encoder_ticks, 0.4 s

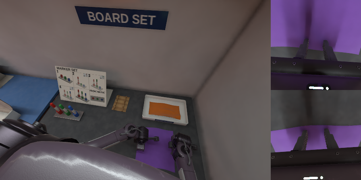R joints -11 -2 -14 83 14 -72 76, 362 -140 814, 0 0 -100, -97 -23 0, 40. L joints 0 16 -41 83 -34 -69 -2, 313 66 813, 0 0 -100, -97 -24 0, 35. Torso joints 945. Base. Camera 121 28 1650, 58 23 -78, 37 -93 0
1926,2028,1885,2991,2212,1225,2918,40,2043,2228,1580,2993,1667,1263,2020,35,945,0,0,2048

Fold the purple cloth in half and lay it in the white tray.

1927,2027,1887,2984,2211,1229,2918,30,2046,2230,1574,2985,1673,1271,2019,28,945,0,0,2048
